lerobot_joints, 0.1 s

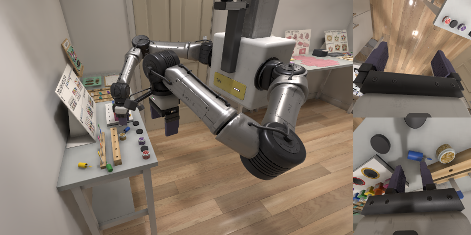R joints 97 43 -120 98 89 -64 83, 538 -255 61, 4 -2 -100, 47 88 0, 34. L joints 81 35 -61 106 89 -115 69, 494 165 286, 0 0 -100, 0 -100 0, 94. Torso joints 379. Base. Camera 686 600 601, -40 -74 -53, -88 47 0
{"right_j1.pos": 96.6, "right_j2.pos": 42.8, "right_j3.pos": -120.0, "right_j4.pos": 98.1, "right_j5.pos": 88.8, "right_j6.pos": -63.7, "right_j7.pos": 83.1, "right_grip.pos": 36, "left_j1.pos": 80.9, "left_j2.pos": 35.4, "left_j3.pos": -60.7, "left_j4.pos": 106.4, "left_j5.pos": 89.4, "left_j6.pos": -115.0, "left_j7.pos": 69.0, "left_grip.pos": 100, "t1.pos": 379.3, "forward.pos": 0.0, "left.pos": 0.0, "turn_left.pos": 0.0}

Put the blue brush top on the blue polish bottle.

{"right_j1.pos": 97.4, "right_j2.pos": 43.5, "right_j3.pos": -120.8, "right_j4.pos": 100.4, "right_j5.pos": 86.5, "right_j6.pos": -62.1, "right_j7.pos": 66.4, "right_grip.pos": 36, "left_j1.pos": 81.1, "left_j2.pos": 35.3, "left_j3.pos": -60.7, "left_j4.pos": 106.3, "left_j5.pos": 89.5, "left_j6.pos": -115.2, "left_j7.pos": 69.0, "left_grip.pos": 100, "t1.pos": 377.3, "forward.pos": 0.1, "left.pos": 0.0, "turn_left.pos": 0.0}
